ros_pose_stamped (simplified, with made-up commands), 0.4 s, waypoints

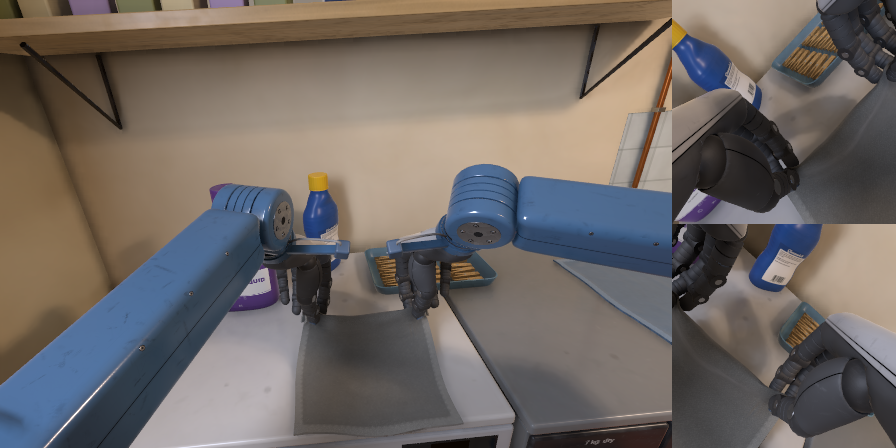R 702 96 77, 2 -1 -100, 99 14 2, 0, tips 23 58 175, 30 79 178, 5 77 177, -18 73 173, -39 76 155. L 712 288 76, 0 0 -100, -95 30 0, 0, tips 23 -59 175, 31 -80 178, 6 -77 177, -17 -73 173, -40 -77 155. Camera 206 256 471, 92 -4 -39, -6 -100 -6
right_pose: {position: {x: 0.7017, y: 0.0960, z: 0.0773}, orientation: {x: 0.655, y: 0.755, z: 0.004, w: 0.012}}
right_gripper: {position: 0.0000}
right_thumb: {thumb_x: 0.0226, thumb_y: 0.0581, thumb_z: 0.1748}
right_index: {index_x: 0.0305, index_y: 0.0794, index_z: 0.1782}
right_middle: {middle_x: 0.0053, middle_y: 0.0767, middle_z: 0.1771}
right_ring: {ring_x: -0.0177, ring_y: 0.0726, ring_z: 0.1729}
right_little: {little_x: -0.0395, little_y: 0.0757, little_z: 0.1553}
left_pose: {position: {x: 0.7124, y: 0.2878, z: 0.0762}, orientation: {x: -0.592, y: 0.806, z: 0.001, w: 0.001}}
left_gripper: {position: 0.0000}
left_thumb: {thumb_x: 0.0229, thumb_y: -0.0589, thumb_z: 0.1747}
left_index: {index_x: 0.0309, index_y: -0.0800, index_z: 0.1782}
left_middle: {middle_x: 0.0058, middle_y: -0.0766, middle_z: 0.1772}
left_ring: {ring_x: -0.0173, ring_y: -0.0734, ring_z: 0.1726}
left_little: {little_x: -0.0396, little_y: -0.0766, little_z: 0.1553}

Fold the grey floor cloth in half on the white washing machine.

right_pose: {position: {x: 0.7417, y: 0.0931, z: 0.1087}, orientation: {x: 0.655, y: 0.755, z: 0.013, w: 0.026}}
right_thumb: {thumb_x: 0.0248, thumb_y: 0.0860, thumb_z: 0.1628}
right_index: {index_x: 0.0287, index_y: 0.0606, index_z: 0.1709}
right_middle: {middle_x: 0.0067, middle_y: 0.0699, middle_z: 0.1740}
right_ring: {ring_x: -0.0177, ring_y: 0.0723, ring_z: 0.1728}
right_little: {little_x: -0.0394, little_y: 0.0755, little_z: 0.1553}
left_pose: {position: {x: 0.7531, y: 0.2848, z: 0.1081}, orientation: {x: -0.592, y: 0.805, z: -0.013, w: 0.020}}
left_thumb: {thumb_x: 0.0250, thumb_y: -0.0862, thumb_z: 0.1629}
left_index: {index_x: 0.0290, index_y: -0.0603, index_z: 0.1703}
left_middle: {middle_x: 0.0063, middle_y: -0.0692, middle_z: 0.1737}
left_ring: {ring_x: -0.0173, ring_y: -0.0724, ring_z: 0.1726}
left_little: {little_x: -0.0386, little_y: -0.0758, little_z: 0.1553}
